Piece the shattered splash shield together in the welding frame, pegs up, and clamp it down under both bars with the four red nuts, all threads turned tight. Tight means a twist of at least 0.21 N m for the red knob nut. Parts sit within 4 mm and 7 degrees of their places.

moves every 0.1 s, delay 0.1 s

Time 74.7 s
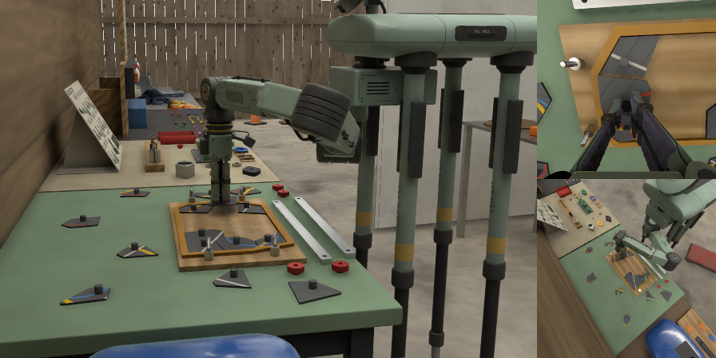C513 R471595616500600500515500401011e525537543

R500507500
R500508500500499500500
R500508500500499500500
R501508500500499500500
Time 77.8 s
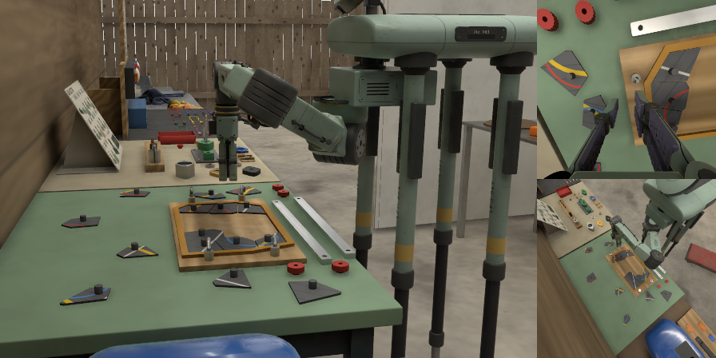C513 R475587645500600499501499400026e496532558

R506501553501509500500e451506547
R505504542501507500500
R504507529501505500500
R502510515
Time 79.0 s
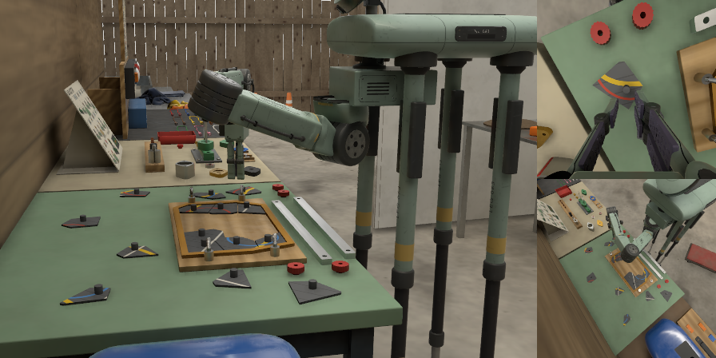C513 R479594671500600500485500401026e472533581

R509519498
R506518499
R502514500
R500507500
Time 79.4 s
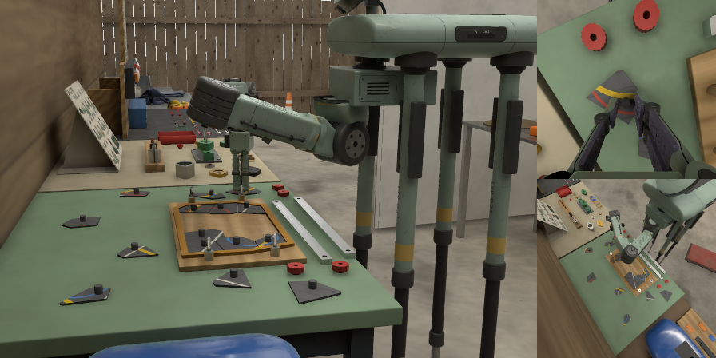C513 R482602671500600500485500401026e471536581

hold
hold
R500501500
R500501500500500500474
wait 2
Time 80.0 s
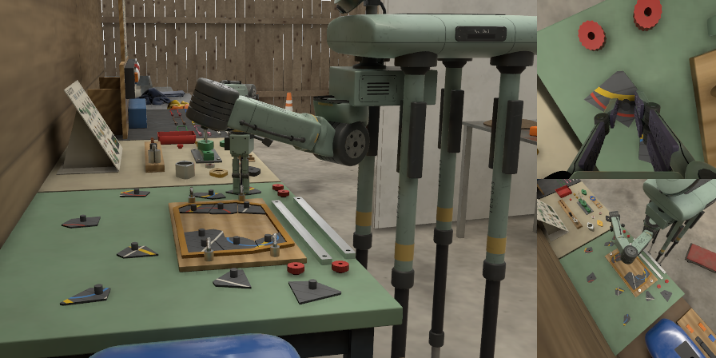C513 R482603671500600500485500401025e470537581

hold
hold
hold
hold
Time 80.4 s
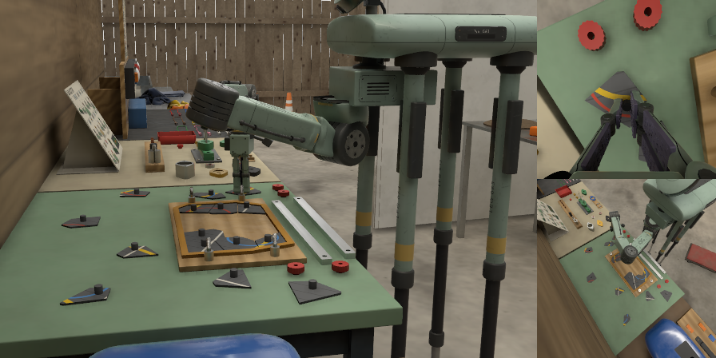C513 R482603671500600500485500401012e470537581

hold
R500498500
R500490500
R499481499500499500500
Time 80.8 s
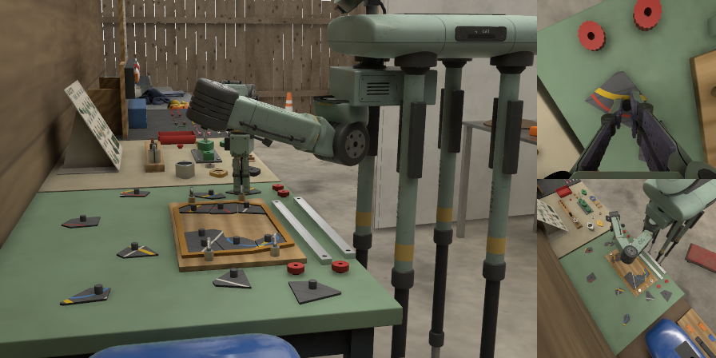C513 R482603671500600500485500401011e470537581

R497470492500497500500e512487490
R495465483500494500500
R490470467500488500500
R485480452500482500500
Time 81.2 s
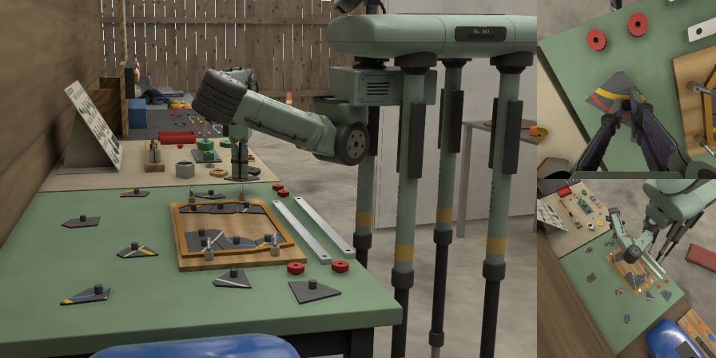C513 R481591667500600500490500400011e475533577

R482491442500478499500
R481498438499476499500
R480500437499475500500e553511461
R480500435499475500500e555510466
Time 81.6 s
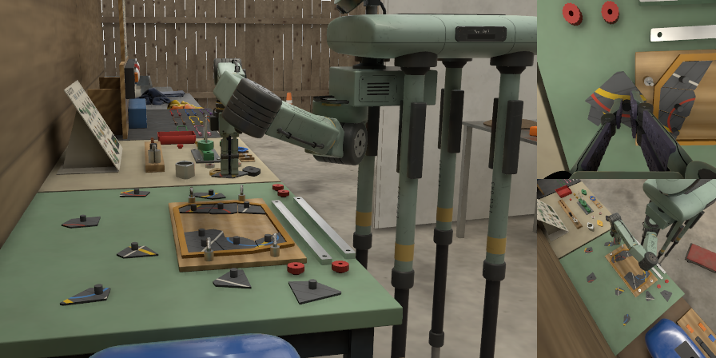C513 R473585643500600501521501402011e495537556

R480501436499476500500e550510474
R480501436499476500500e545509481
R481501439499476500500e540505486
R483502445499479500500e537489494
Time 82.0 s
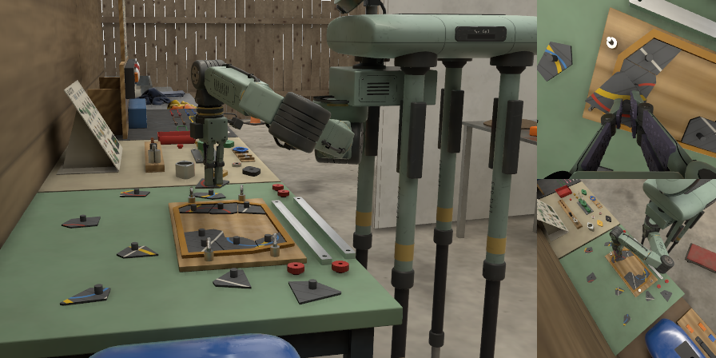C513 R464585615500600501555501417011e517542544

R487510461498485501500e526488498
R493518477498491501500e514500497
R496521489499496500500e506507496
R499520496
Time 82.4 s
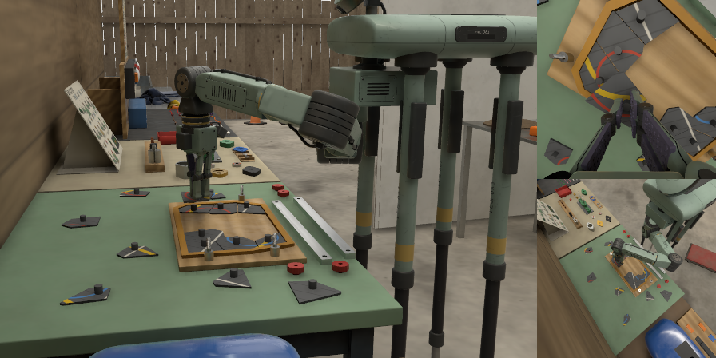C513 R459589598500600500573500432011e529540541

R500511500
hold
R500500500
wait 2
R500503500500501500500
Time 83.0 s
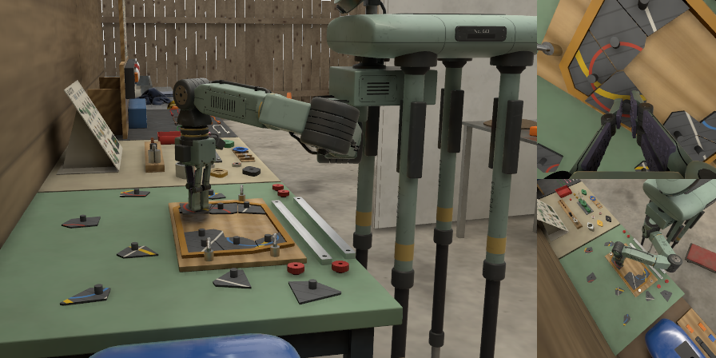C513 R459594597500600500574500433011e529543541

R500507499
R500509499500501500500
R500508500500501501500
R500507500500501501500
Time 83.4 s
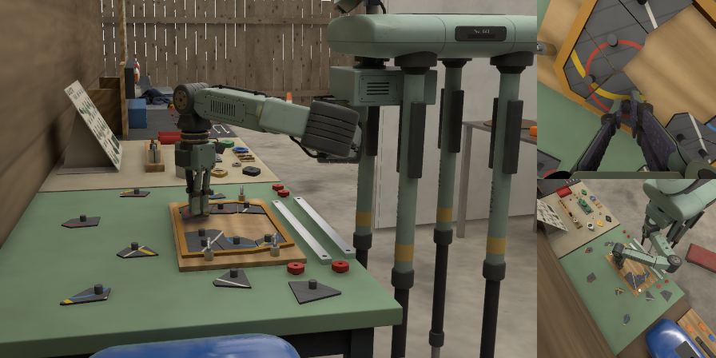C513 R459597596500600500573500432011e529544540

R500506500
R499504500
R499502501
R499501501
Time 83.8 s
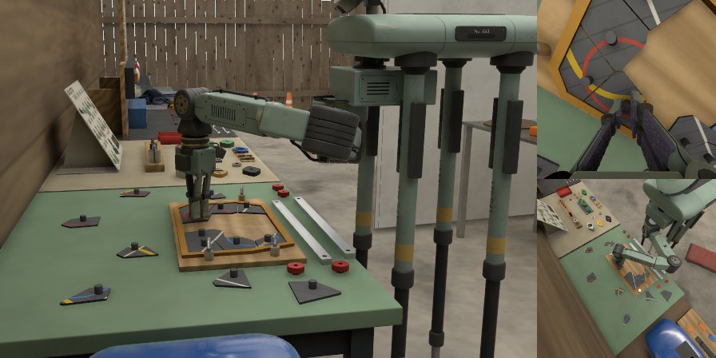C513 R459600597500600500572500431011e529546540

R498500501
hold
hold
hold
R500500500500500500514
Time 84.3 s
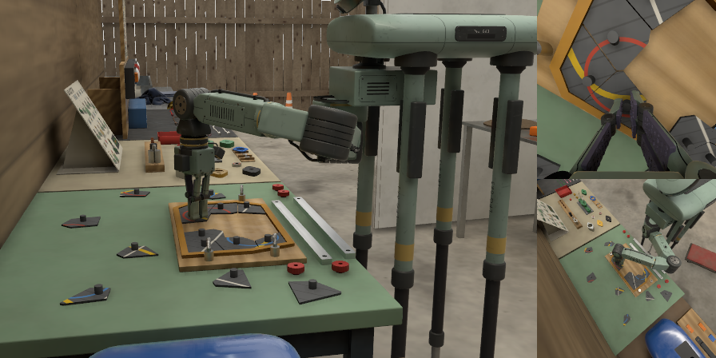C513 R458600597500600500572500431011e528546540

hold
hold
hold
hold
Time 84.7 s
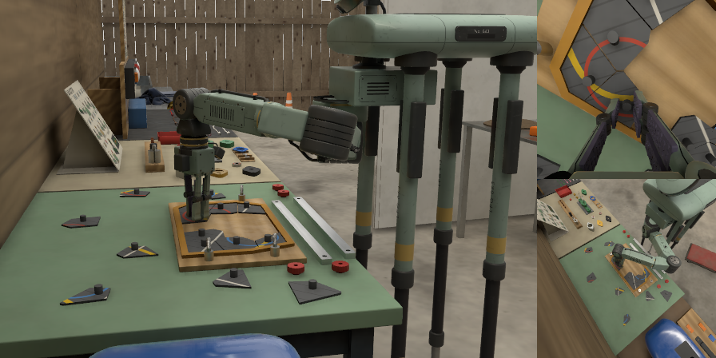C513 R458600597500600500572500431025e528546540

hold
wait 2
R500492500
R500484500
R496482501500499500500
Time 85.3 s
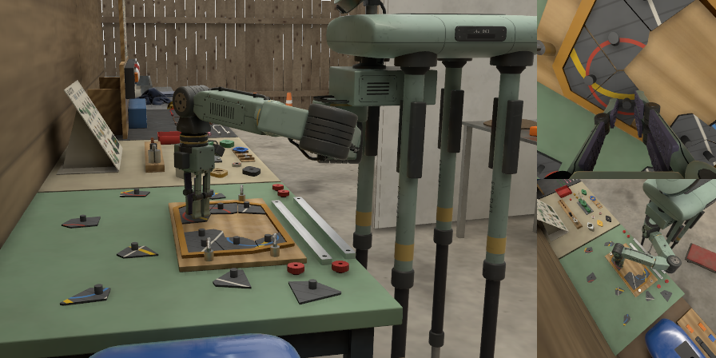C513 R458597597499600500572500431025e528545540

R490484500500498500500
R475490499500495499500e480489507
R459496499500492500500e467491511
R445500499500490500500e458495514
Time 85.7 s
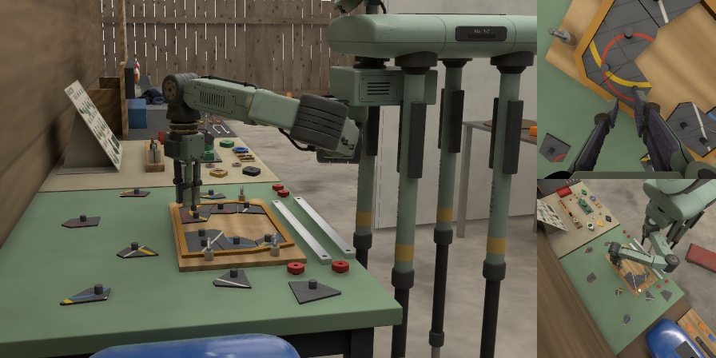C513 R450591597500600500576500435025e524541542

R439501498500489500500e454496518
R435501498500488501500e452497522
R435500498499488501500
R435500498499488501500
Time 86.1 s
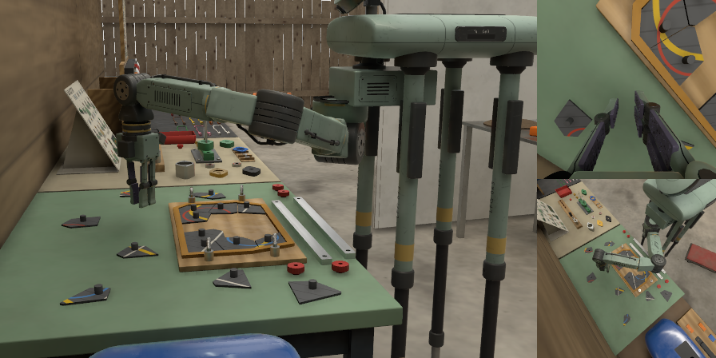C513 R423592596501600501586499449025e504540550

R437501499500488501500
R443501499500489502500e460503532
R452501499499491502500e466501531
R467499498499494502500e478501522
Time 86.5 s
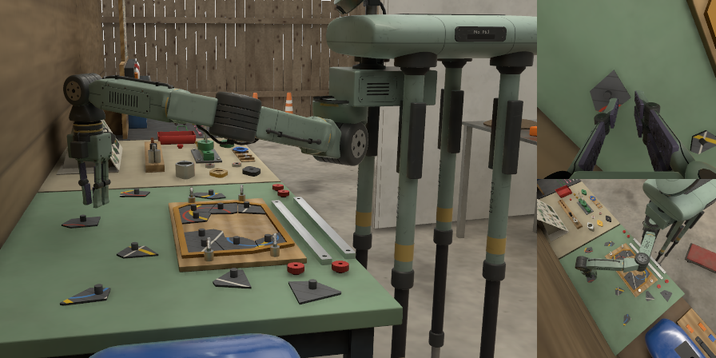C513 R398592596501600501593499464025e483542564

R483500499499497502500
hold
hold
hold
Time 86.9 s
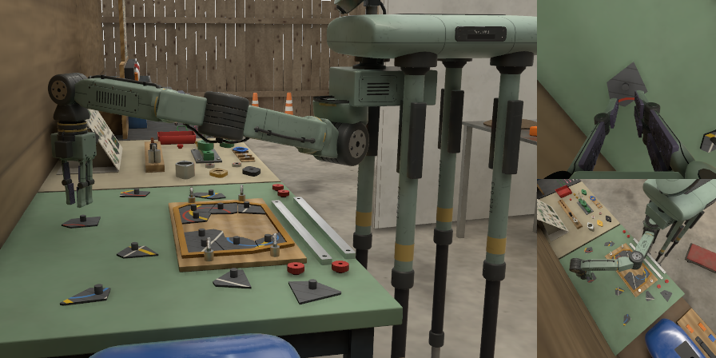C513 R391592595500600500595500468025e477542570

hold
R500507504
R502514509
R503519511
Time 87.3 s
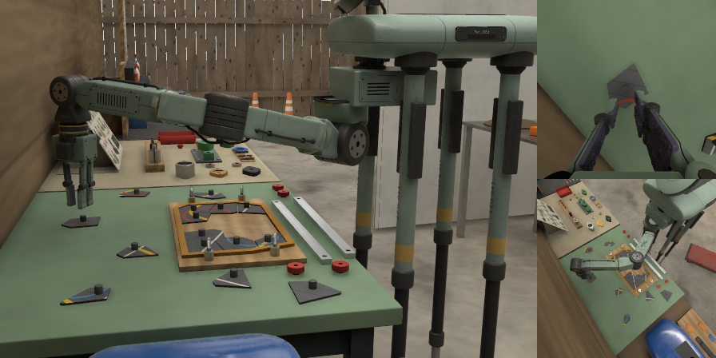C513 R391594597500600500595500468025e477543570

R503519509
R502517506
R500514502
R500508500
